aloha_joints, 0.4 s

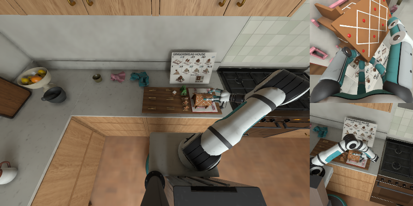R joints 53 53 93 60 72 -110, 534 -280 125, 53 68 -51, 72 -3 70, 24, tips 0 -13 146, 91 -30 143, 13 20 144, -13 20 144, -29 -9 147. Torso joints 830. Camera 10 184 851, 51 1 -86, 1 -100 0
[0.922, 0.922, 1.627, 1.055, 1.261, -1.916, 0.15, 0.000, -0.013, 0.146, 0.091, -0.030, 0.143, 0.013, 0.020, 0.144, -0.013, 0.020, 0.144, -0.029, -0.009, 0.147, 0.830]

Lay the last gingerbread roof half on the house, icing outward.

[0.925, 0.910, 1.644, 1.068, 1.236, -1.922, 0.22, 0.000, -0.028, 0.146, 0.111, -0.036, 0.130, 0.015, 0.021, 0.146, -0.015, 0.021, 0.146, -0.102, -0.033, 0.138, 0.830]
